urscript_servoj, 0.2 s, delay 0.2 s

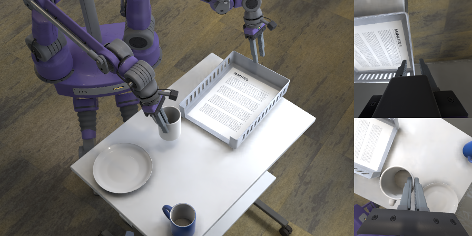R joints -40 15 98 0 65 157, 395 215 908, 15 27 -95, 88 -48 0, 7. L joints 79 2 117 23 76 142, 100 604 876, 25 16 -96, -67 74 -5, 34. Torso joints 208. Camera 1371 132 2225, -61 7 -79, 15 99 -2
servoj([-0.7024, 0.2693, 1.7026, 0.0026, 1.1390, 2.7488]) # right
rq_move(233) # right
servoj([1.3768, 0.0421, 2.0343, 0.4025, 1.3331, 2.4769]) # left
rq_move(147) # left
set_torso([0.208])

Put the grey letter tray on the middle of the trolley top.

servoj([-0.6358, 0.2338, 1.6769, 0.0290, 1.1394, 2.7098]) # right
rq_move(255) # right
servoj([1.3440, 0.1085, 2.1313, 0.3948, 1.3200, 2.5082]) # left
